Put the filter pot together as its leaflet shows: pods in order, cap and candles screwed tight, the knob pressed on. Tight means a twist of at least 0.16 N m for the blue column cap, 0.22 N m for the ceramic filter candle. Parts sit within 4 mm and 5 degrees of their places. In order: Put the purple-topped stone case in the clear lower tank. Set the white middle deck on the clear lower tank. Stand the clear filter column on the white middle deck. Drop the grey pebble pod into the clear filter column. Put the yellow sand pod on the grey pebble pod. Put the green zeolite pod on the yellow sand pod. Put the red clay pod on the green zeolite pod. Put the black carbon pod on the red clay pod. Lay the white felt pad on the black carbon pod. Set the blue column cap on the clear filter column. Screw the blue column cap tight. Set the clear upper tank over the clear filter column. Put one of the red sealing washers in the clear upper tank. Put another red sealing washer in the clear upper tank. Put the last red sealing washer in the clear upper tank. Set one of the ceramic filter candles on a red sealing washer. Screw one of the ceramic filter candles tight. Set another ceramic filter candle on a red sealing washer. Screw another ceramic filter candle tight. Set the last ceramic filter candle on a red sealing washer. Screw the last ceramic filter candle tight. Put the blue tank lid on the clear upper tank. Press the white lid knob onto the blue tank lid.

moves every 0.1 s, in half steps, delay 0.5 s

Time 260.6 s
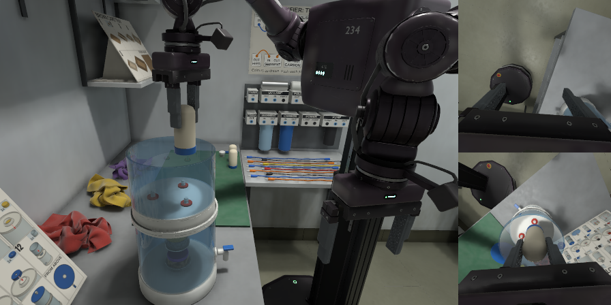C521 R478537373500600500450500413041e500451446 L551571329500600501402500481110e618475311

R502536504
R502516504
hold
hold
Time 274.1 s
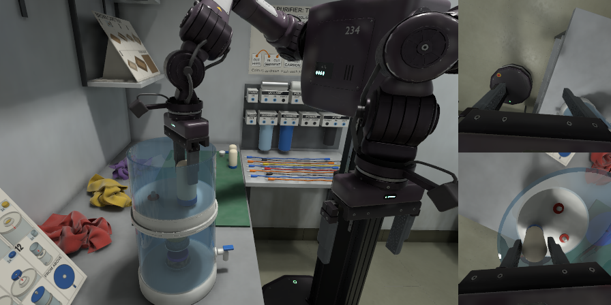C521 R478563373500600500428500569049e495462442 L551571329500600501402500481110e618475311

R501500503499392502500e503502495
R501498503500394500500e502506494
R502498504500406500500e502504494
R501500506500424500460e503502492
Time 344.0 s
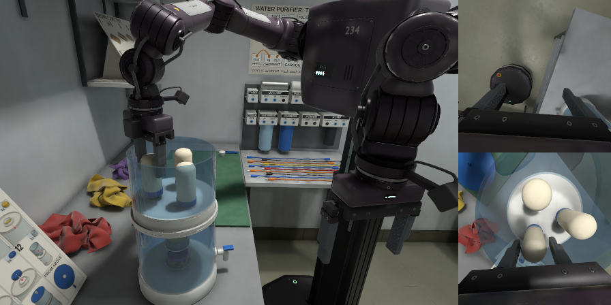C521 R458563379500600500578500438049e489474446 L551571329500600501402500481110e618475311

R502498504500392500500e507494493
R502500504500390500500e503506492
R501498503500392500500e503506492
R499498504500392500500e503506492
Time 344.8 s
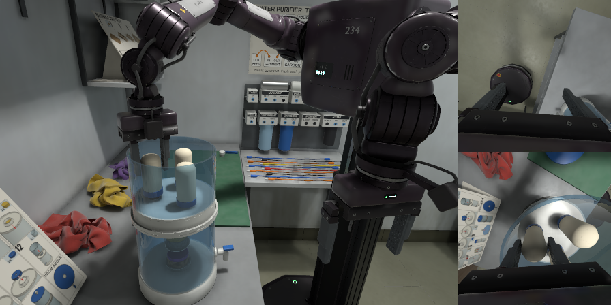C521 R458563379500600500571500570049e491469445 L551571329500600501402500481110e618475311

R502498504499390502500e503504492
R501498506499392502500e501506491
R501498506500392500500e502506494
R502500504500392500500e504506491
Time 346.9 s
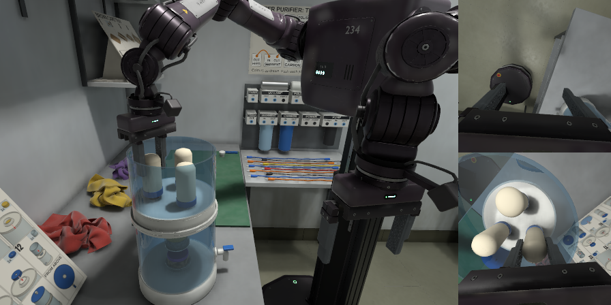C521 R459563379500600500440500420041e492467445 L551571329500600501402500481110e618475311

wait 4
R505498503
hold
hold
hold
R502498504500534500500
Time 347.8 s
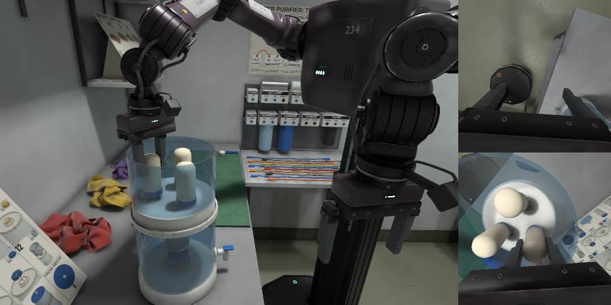C521 R458563379500600500440500420041e492467445 L551571329500600501402500481110e618475311

R502500504500568500500
R502502504500588500500
R502502504500602500500
R504502505500608500500
R504502505500608500500
R504502505500610500500e498522496
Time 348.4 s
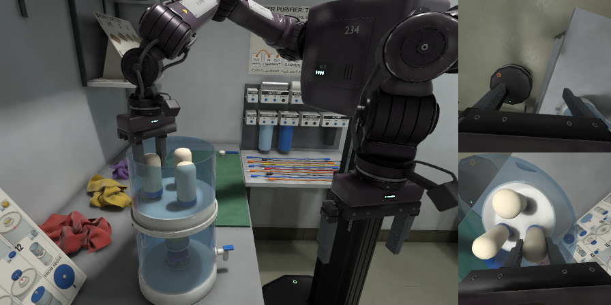C521 R459563379500600500427500432041e491468445 L551571329500600501402500481110e618475311

R504502505498610499500e501508496
R504502505498608499500
R504502505498608499500e501506496
R502502504498608499500e505500489
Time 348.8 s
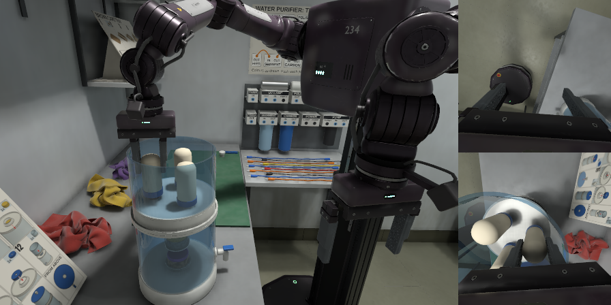C521 R458563379500600500400500503041e489474446 L551571329500600501402500481110e618475311

R503502502498608499500
R503502502498608499500e501510496
R503502502498610499500e502502497
R503502502498610499500e502502497
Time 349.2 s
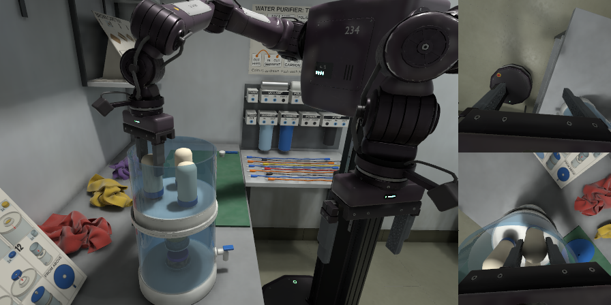C521 R458563379500600500435500576041e488475446 L551571329500600501402500481110e618475311

R503502502498608499500e502506494
R502502501497608501500e501506496
R502502501497608501500e502504494
R502502501497608501500e503500492
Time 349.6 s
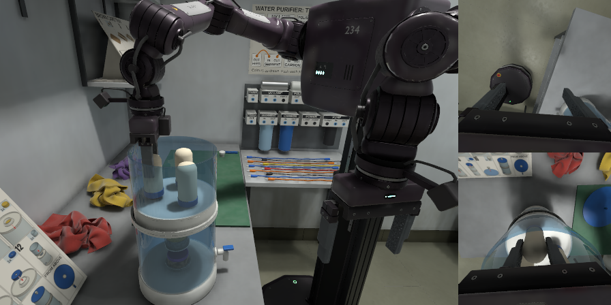C521 R459563379500600500512500599041e488475446 L551571329500600501402500481110e618475311

R502502501499610502500
R500502500499610502500e501510496
R499500502499606502500e503500495
R501498503499594502500e503500495
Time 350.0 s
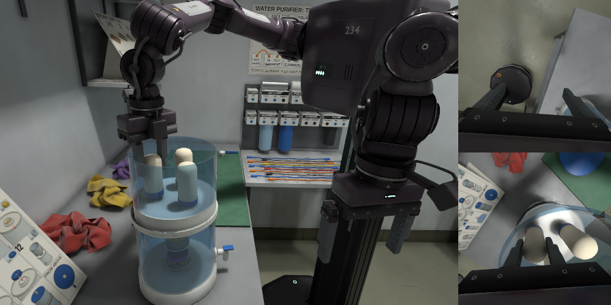C521 R459563379500600500582500557041e488475446 L551571329500600501402500481110e618475311

R499498502499578502514e503500495
R498498503499546502508
hold
hold
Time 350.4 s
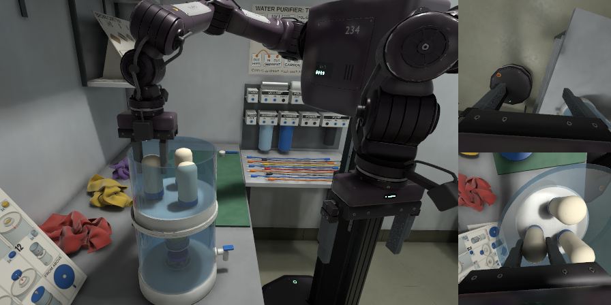C521 R459563379500600500598500478041e488475446 L551571329500600501402500481110e618475311

R502498504500494500500
R502498504500468500500e508490491
R502498504499436502500
R502498504500412500500
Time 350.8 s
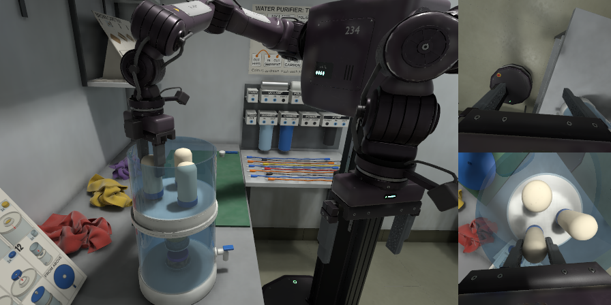C521 R459563379500600500577500436043e488475446 L551571329500600501402500481110e618475311

R502498504500398500500
R502498504500392500500
R502498504500392500500e506498492
R502500504500392500500e502506494
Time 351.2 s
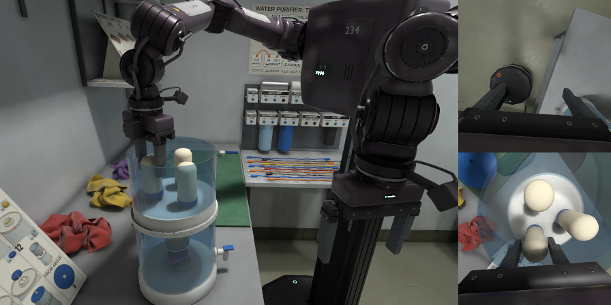C521 R458563379500600500587500450049e489472446 L551571329500600501402500481110e618475311

R501500506500392500500e503502495
R502500504499392502500e502504494
R502498504499390502500e501506496
R502498504500390500500e503506492
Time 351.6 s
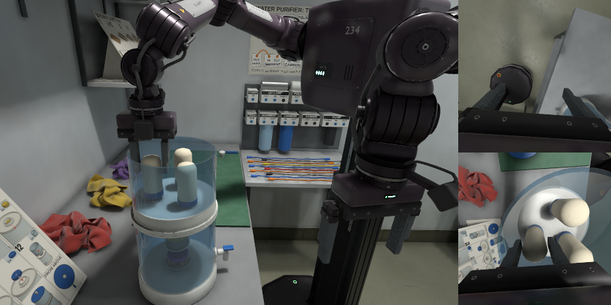C521 R459563379500600500597500526049e491469445 L551571329500600501402500481110e618475311

R501498503500392500500e504506491
R501498503500392500500e503506492
R501500506500392500500e503506492
R502500504499392502500e502506494
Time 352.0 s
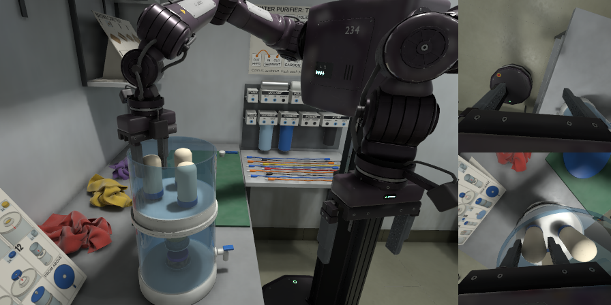C521 R459563379500600500546500589049e490469445 L551571329500600501402500481110e618475311

R502498504499392502500e502504494
R501496506500390500500e503504492
R501498506500390500500e504504491
R501500503500392500500e503508492
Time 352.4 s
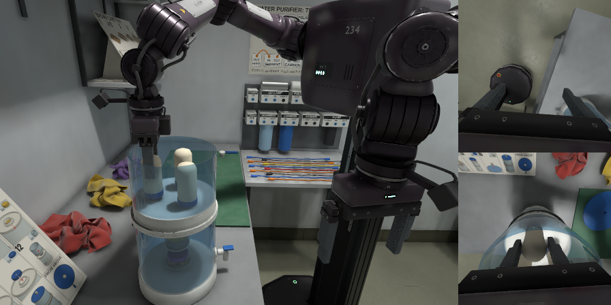C521 R459563379500600500465500594049e491469445 L551571329500600501402500481110e618475311

R501498503500392500500e503506492
R502498504500392500500e503502495
R502500504499392502500e502504494
R502500504500404500500
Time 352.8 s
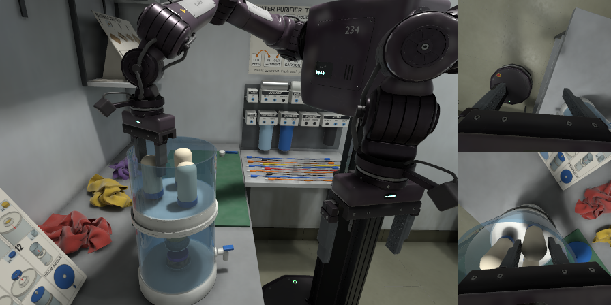C521 R459563379500600500407500537049e491469445 L551571329500600501402500481110e618475311

R502498504500424500460
R502498504500456500460
R502498504500486500460
hold
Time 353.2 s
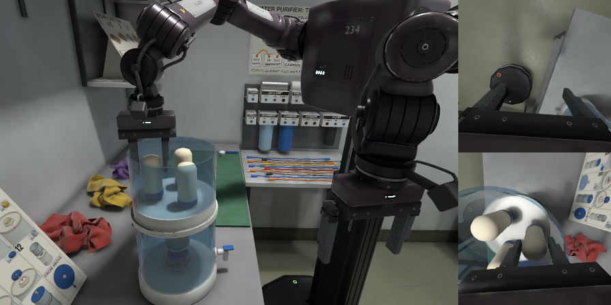C521 R459563379500600500410500456049e491469445 L551571329500600501402500481110e618475311

R501498503500500500460
R502500504500500500490
R502500504500500500490
R502500504500500500490
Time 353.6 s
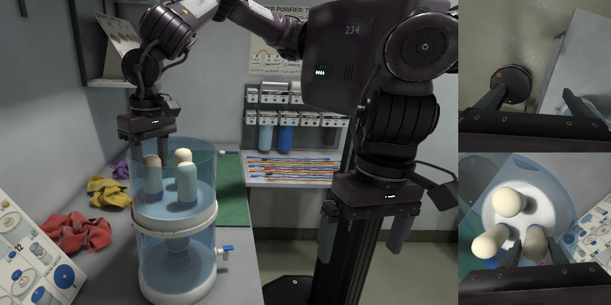C521 R459563379500600500439500420049e492467444 L551571329500600501402500481110e618475311

hold
hold
hold
hold
hold
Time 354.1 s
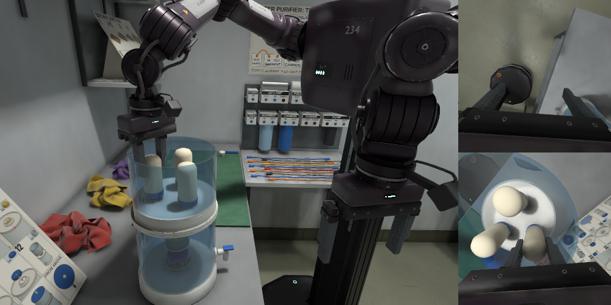C521 R459563379500600500440500420041e492467444 L551571329500600501402500481110e618475311

R502500504500532500500
R502502504500568500500
R502504504500590500500
R502504504498602499500
R502504504498608499500
R501504503498610499500
R501504503498608499500e497522498
R501504503498610499500e501510496
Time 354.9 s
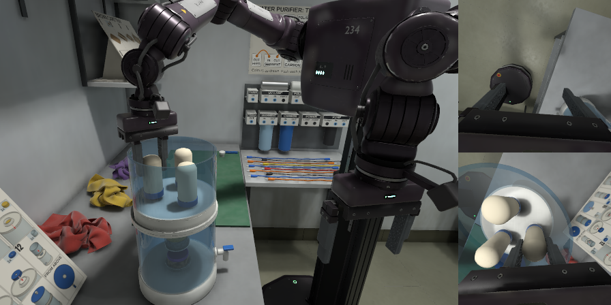C521 R459563379500600500412500453041e490470445 L551571329500600501402500481110e618475311

R501504503498610499500
R501504503498610499500e499510497
R501504503498610499500e502502497
R499504504497610501500e501504496
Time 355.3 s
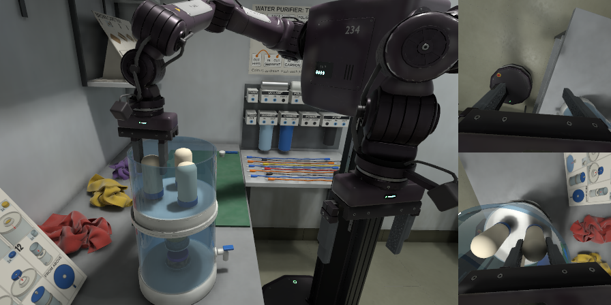C521 R459563379500600500406500533041e489475446 L551571329500600501402500481110e618475311

R499504504497610501500e499504497
R499504504497608501500e499504497
R499504504499610502500e502506494
R499504504499610502500e501510496
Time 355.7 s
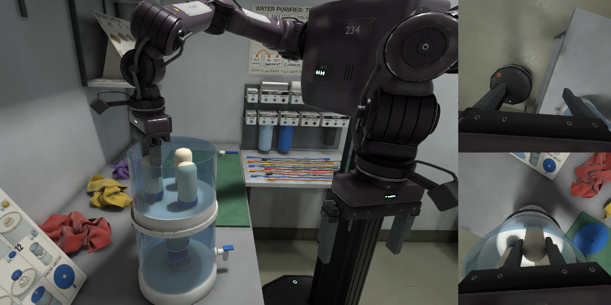C521 R459563379500600500461500592041e489475446 L551571329500600501402500481110e618475311

R499504504499610502500e502508494
R499504504499610502500e502502497
R499504504499610502500e502506494
R501504506499610502500e501506496
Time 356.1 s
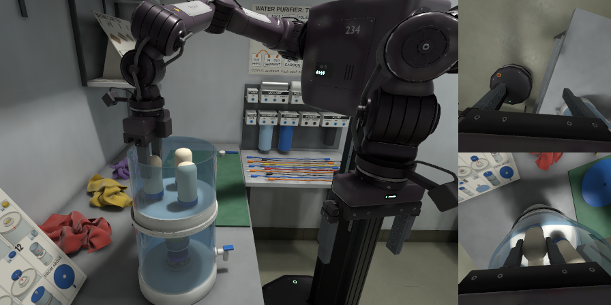C521 R459563379500600500542500591041e488475446 L551571329500600501402500481110e618475311

R501504506499610502500e502504494
R501502506500606500500e503506492
R501500506500596500500e502508494
R501500506500578500515e502504497
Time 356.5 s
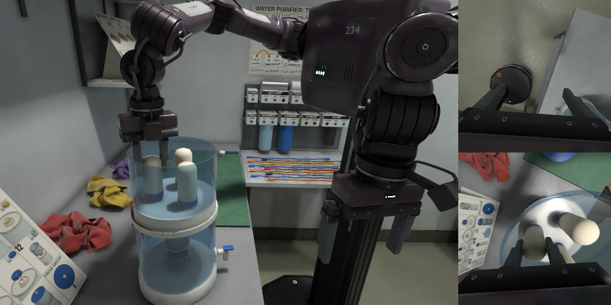C521 R459564379500600500596500530041e488475446 L551571329500600501402500481110e618475311

R501500506500546500508
hold
hold
hold
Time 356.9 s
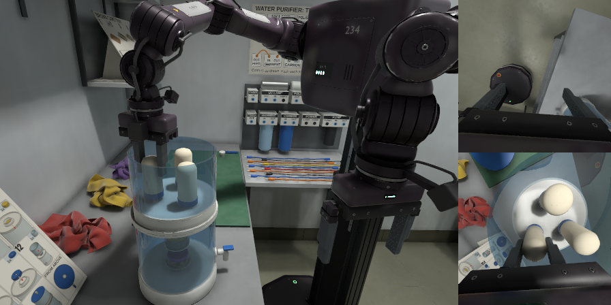C521 R459564379500600500588500453041e488476446 L551571329500600501402500481110e618475311

hold
R502498504499494502500
R502498504499468502500
R502498504500436500500
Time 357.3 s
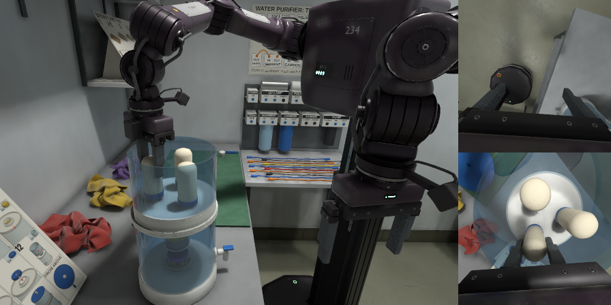C521 R459564379500600500577500436049e488476446 L551571329500600501402500481110e618475311

R502498504500412500500e512482486
R501498503500398500500
R502498504500392500500
R502498504500392500500e508492491
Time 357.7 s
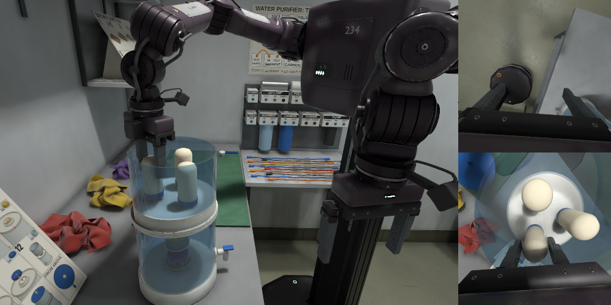C521 R459564379500600500583500445049e488475446 L551571329500600501402500481110e618475311

R502498504499392502500e504498493
R501500506499392502500e501506496
R499498504500392500500e503506492
R501498503500392500500e504506491
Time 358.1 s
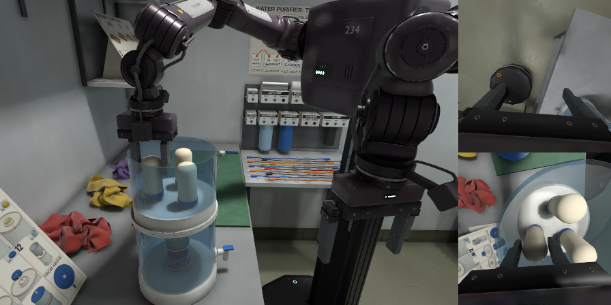C521 R459564379500600500599500516049e490470445 L551571329500600501402500481110e618475311

R502500504499390502500e501508491
R502500504500390500500
R502498504500392500500e504504491
R502498504499392502500e500510493
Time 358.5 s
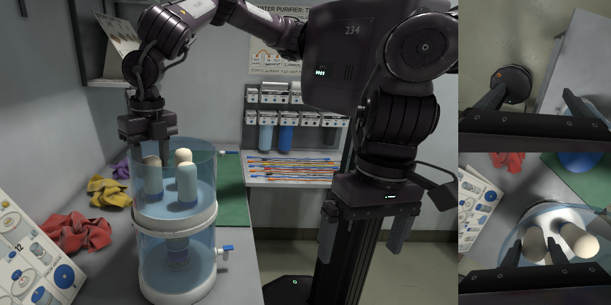C521 R459564379500600500555500583049e490470445 L551571329500600501402500481110e618475311

R501498506499392502500e499510494
R501498506500390500500e503506492
R502500504500390500500e504504491
R502500501499392502500e504502491
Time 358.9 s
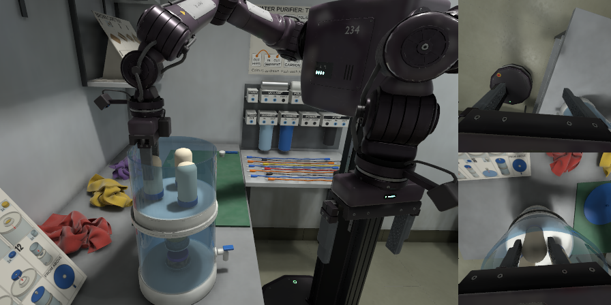C521 R459564379500600500475500597049e491469445 L551571329500600501402500481110e618475311

R502498504500392500500e503506492
R501498506500392500500e503506492
R501498506500392500500e503504492
R501498506500394500500e502506494
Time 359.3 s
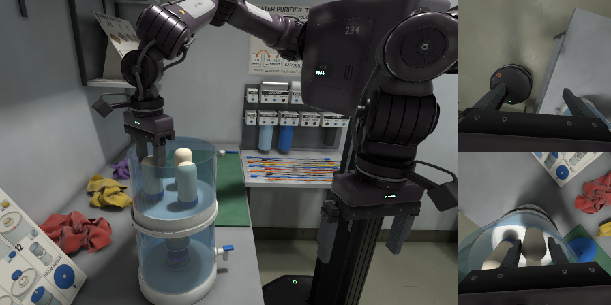C521 R459564379500600500411500546049e490469445 L551571329500600501402500481110e618475311

R502498504500406500500
R501500503500422500460e507500490
R502498501499454502460
R502500504500486500460
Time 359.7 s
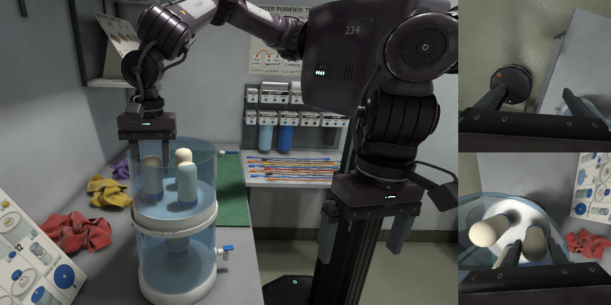C521 R459564379500600500406500466049e490469445 L551571329500600501402500481110e618475311

R501498506500498500500
R501498506500500500460
hold
hold
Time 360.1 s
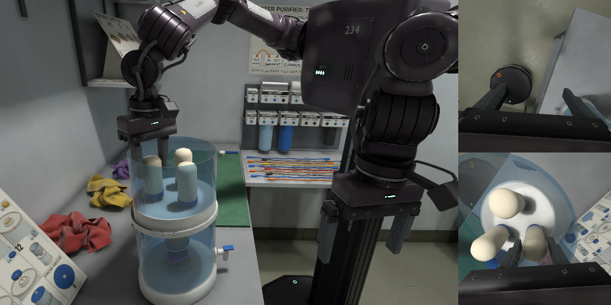C521 R459564379500600500439499421049e491468445 L551571329500600501402500481110e618475311

hold
hold
hold
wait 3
R501500506500534500500
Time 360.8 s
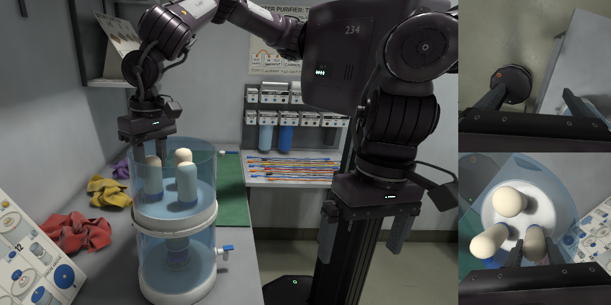C521 R459564379500600500440500420041e491468445 L551571329500600501402500481110e618475311

R501502506500568500500
R501502506500590500500
R501504506500604500500
R499504504498610499500
R501504506498610499500e496524495
R501504506498610499500
R502504504498610499500e501510496
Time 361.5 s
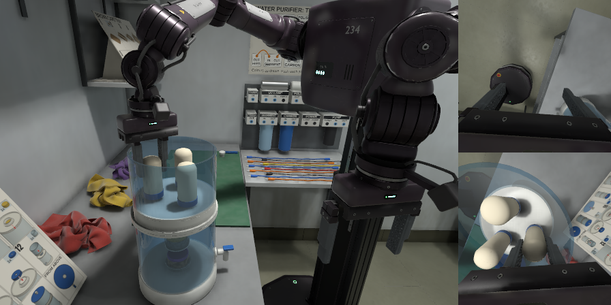C521 R459564379500600500411500453041e490471445 L551571329500600501402500481110e618475311

R502504504498612499500e504502491
R502504504498610499500e502506494
R501504503497610501500e501506496
R501504503497610501500e502504494
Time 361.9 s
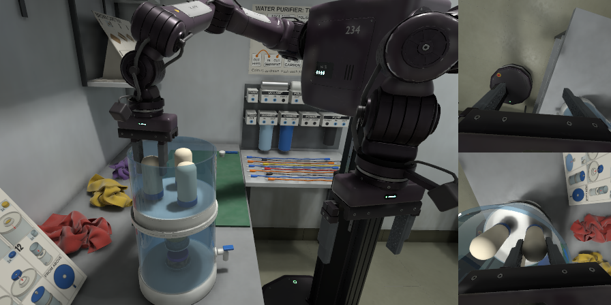C521 R459564379500600500406500535041e488476446 L551571329500600501402500481110e618475311

R501508503497610501500e502506494
R501510503497610501500e499516494
R501514503499612502500e498516499
R499518504499612502500e499512497
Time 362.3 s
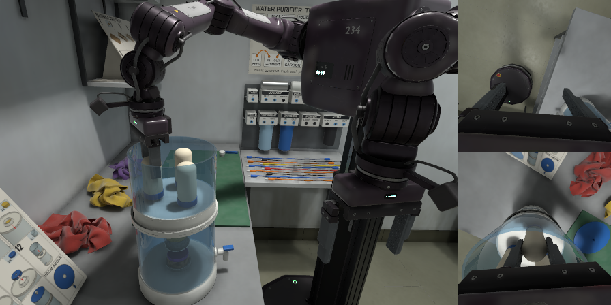C521 R459564379500600500464500593041e488476446 L551571329500600501402500481110e618475311

R499522504499610502500e498514499
R499524504499610502500e498514499
R501524506500610500500e499514497
R501524506500610500500e498514499
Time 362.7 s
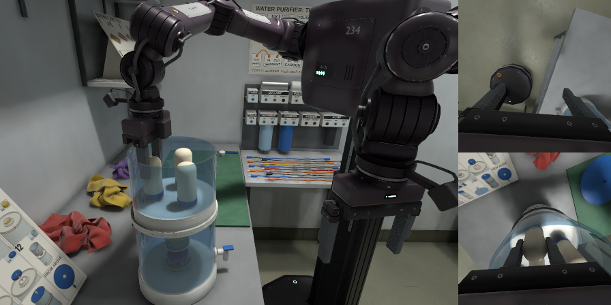C521 R459564379500600500546500589041e488476445 L551571329500600501402500481110e618475311

R502524504500610500500e497516501
R502524504500606500500e499512497
R502524504500582500500e499514497
R502524504500554500500e497518501
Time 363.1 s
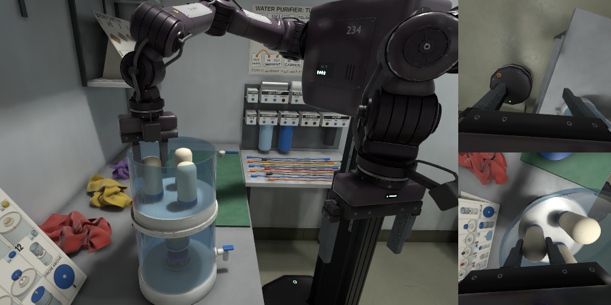C521 R459564379500600500597500524041e488477445 L552571329500600501402500481110e617475311

R501524506500534500500e498514499
R501524506500520500500e499512497
Re498512499
hold
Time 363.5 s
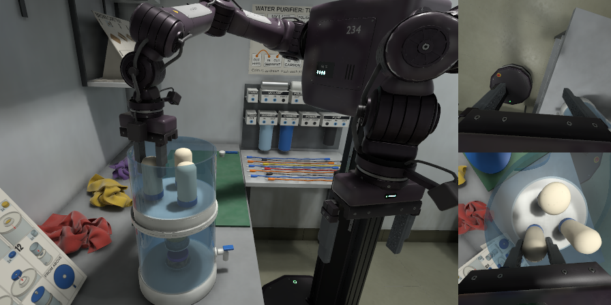C521 R459564379500600500587500451041e488477445 L552571329500600501402500481110e617475311

R502524504500504500500
hold
R502522504
R502510504500500500500
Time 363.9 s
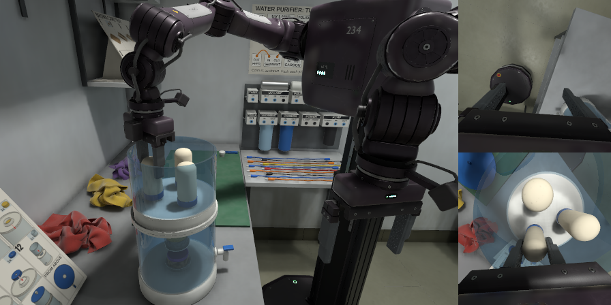C521 R459564379500600500578500438041e488477445 L552571329500600501402500481110e617475311

R502498504e503492499
R502494504e504492498
Re504498493
R504494505
R504494505500500500500e507494490
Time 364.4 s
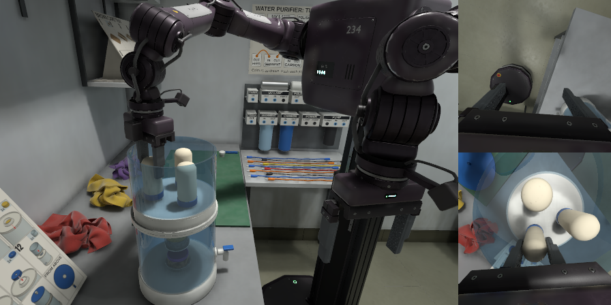C521 R459564379500600500578500437041e488477445 L551571329500600501402500481110e617475311

R504494505500502500500e507494490
R504494505500504500500
R501494506498504499500
R501496506498504499500
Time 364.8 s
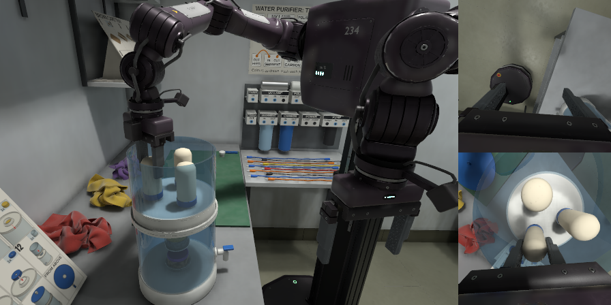C521 R458564379500600500578500437041e488476446 L551571329500600501402500481110e618475311

R502496504500504500500
R504496505500504500500
R504498505
hold
